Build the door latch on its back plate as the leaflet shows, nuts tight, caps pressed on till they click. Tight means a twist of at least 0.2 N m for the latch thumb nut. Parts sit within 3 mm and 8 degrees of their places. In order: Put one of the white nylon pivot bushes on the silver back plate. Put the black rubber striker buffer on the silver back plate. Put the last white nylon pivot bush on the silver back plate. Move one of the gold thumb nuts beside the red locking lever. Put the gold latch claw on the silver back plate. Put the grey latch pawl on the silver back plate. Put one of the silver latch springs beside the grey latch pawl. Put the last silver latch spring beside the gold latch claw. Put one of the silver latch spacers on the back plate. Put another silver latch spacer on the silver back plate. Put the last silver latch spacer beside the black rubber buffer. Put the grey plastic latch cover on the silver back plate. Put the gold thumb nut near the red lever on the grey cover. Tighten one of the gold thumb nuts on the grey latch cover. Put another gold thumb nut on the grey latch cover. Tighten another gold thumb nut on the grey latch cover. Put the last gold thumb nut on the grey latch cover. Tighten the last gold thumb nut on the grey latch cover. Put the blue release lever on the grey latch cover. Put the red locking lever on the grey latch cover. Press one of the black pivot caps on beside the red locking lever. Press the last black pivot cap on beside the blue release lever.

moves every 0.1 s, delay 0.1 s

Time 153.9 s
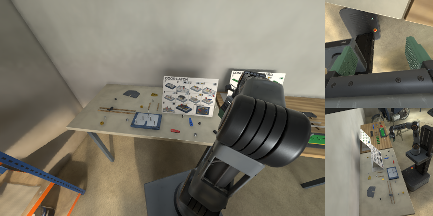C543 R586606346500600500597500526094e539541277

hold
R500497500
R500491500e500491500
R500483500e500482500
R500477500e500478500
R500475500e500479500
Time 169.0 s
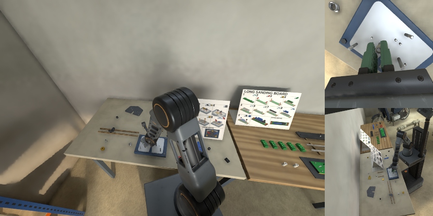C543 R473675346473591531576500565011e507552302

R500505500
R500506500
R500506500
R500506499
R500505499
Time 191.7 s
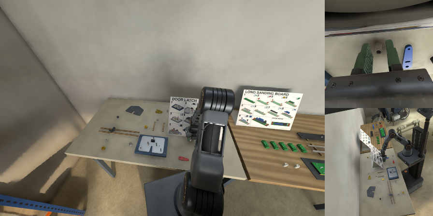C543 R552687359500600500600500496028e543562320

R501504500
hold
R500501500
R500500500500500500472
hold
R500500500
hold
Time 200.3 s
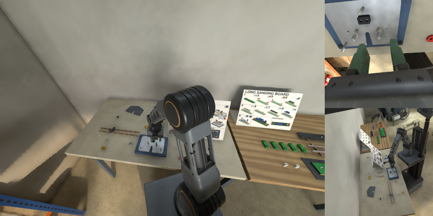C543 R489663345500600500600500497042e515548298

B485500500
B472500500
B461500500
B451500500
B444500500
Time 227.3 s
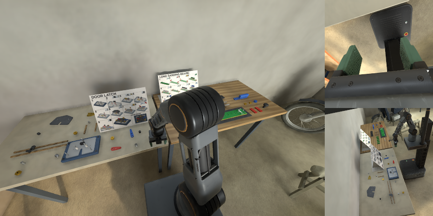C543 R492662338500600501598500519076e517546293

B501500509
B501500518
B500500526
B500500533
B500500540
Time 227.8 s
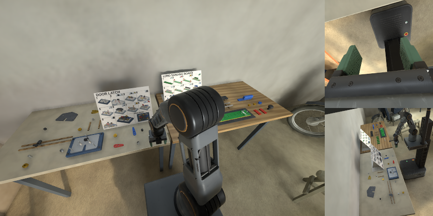C543 R492663338500600500598500519076e516546292

R499500500 B500500547
B500500554
B500500559
B500500564
R500500500500499500500 B500500568
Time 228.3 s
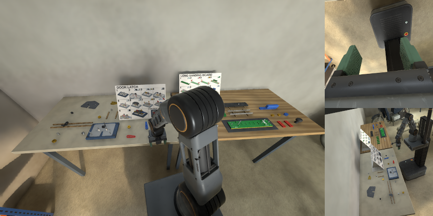C543 R492663338500600500598500519076e516546292

B500500573
B500500576
B500500579
B500500581
R500500499 B500500582
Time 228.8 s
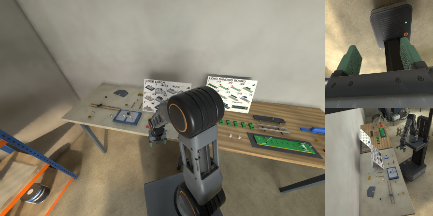C543 R492663338500600500598500520076e516546292

B500500583
B500500583
B500500581
B500500579
B500500576
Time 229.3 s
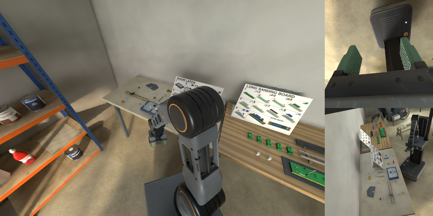C543 R492663338500600500598500520076e516546292

B500500573
B500500569
B500500564
B500500559
B500500553
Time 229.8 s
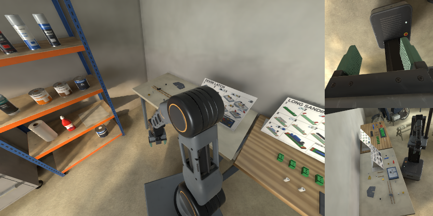C543 R492663338500600500598500520076e516546292

B500500546
B500500539
R501500501 B500500532
B500500525
B500500517
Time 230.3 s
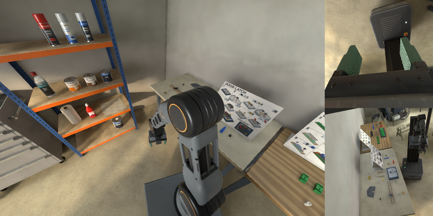C543 R492663338500600500598500520076e517546293

R500500500500501500500 B500500509
B501500503
B507500500
B515500500
R500500502 B523500500
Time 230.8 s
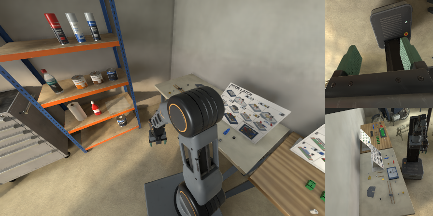C543 R492662338500600501598500519076e517546294

B531500500
B538500500
B545500501
B551500501
B556500501
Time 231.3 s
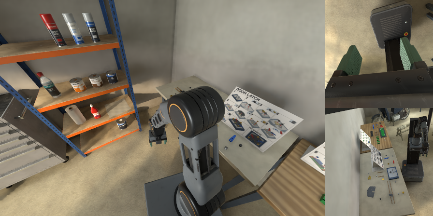C543 R492662338500600500598500519076e516546296

B561500501
B564500502
B567500502
B569500502
B570500502
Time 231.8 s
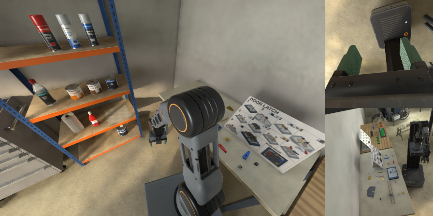C543 R492662338500600500598500519076e516546297

B569500502
B568500502
B566500502
B563500502
B558500501
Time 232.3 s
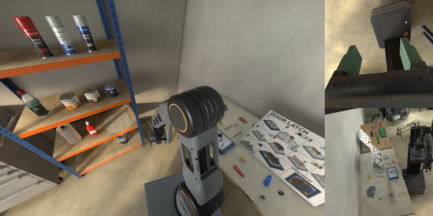C543 R492662338500600500598500519076e516545296

B553500501
B548500501
B542500501
B534500501
B526500501
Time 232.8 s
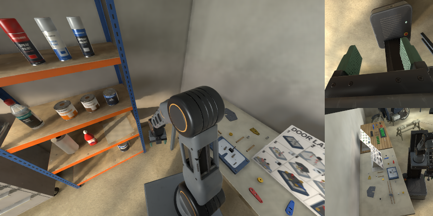C543 R492663338500600500598500519076e517546294

B519500500
B511500500
hold
hold
hold
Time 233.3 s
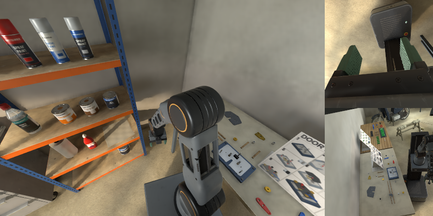C543 R492662338500600500598500519076e517546293

hold
hold
hold
B502500498
B508500490
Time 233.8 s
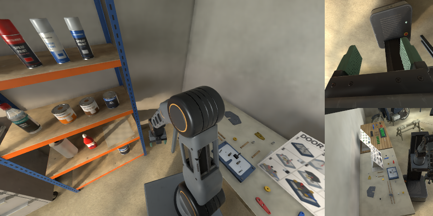C543 R492662338500600500598500519076e517546293

B517500476
B526499462
B535498450
R501500501 B543498441
B548497435
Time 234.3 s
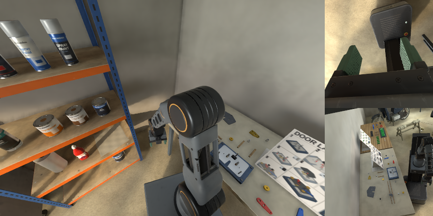C543 R492662338500600501598499519076e517545296

B552497429
B553496427
B553496428
R501500500 B550497432
B546497440
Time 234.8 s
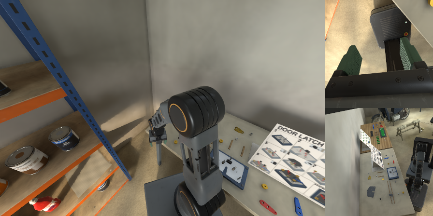C543 R492662338500600500598500519076e518545296

B539498447
B531498458
B522499471
B513499485
R499500499
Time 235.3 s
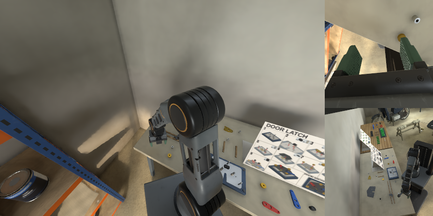C543 R492663338500600500598500519076e517546293

hold
hold
hold
R509502503500500500504 B500500500
R519503506500501500500
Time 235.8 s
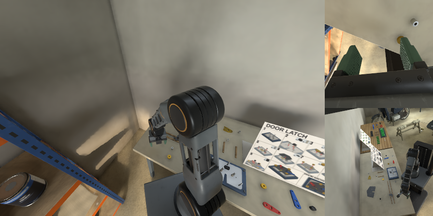C543 R493663338500600500598500519076e518546293

R532504510500503500500
R543505514500505500500
R548506516500507500497
R550507517500508500500
R551506517500509499500
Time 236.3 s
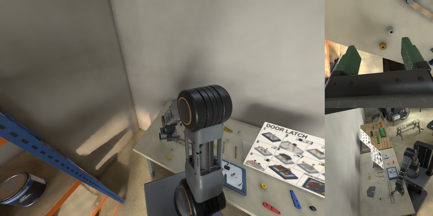C543 R513665345500600500599500511079e525547298

R553505515500509499500
R553505515500509499500
R552506515500509499500
R551506517500509499500
R551506517501509499500
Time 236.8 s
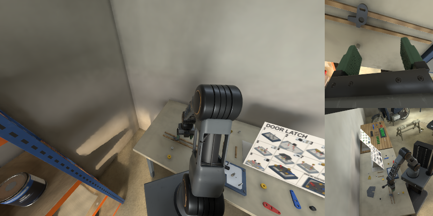C543 R542669354500600500600500494077e537550306

R550506516501509499500
R549507514500509500500
R550506515500509500500
R551505516500509499500
R550505515500509499500
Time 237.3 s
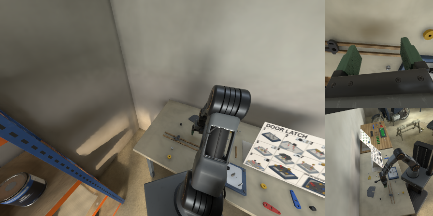C543 R569672363500600500597500477077e551558313

R549506514500509499500
R549507514500509499500
R550507515500509500500
R549507515500509500500
R548507515500509499500
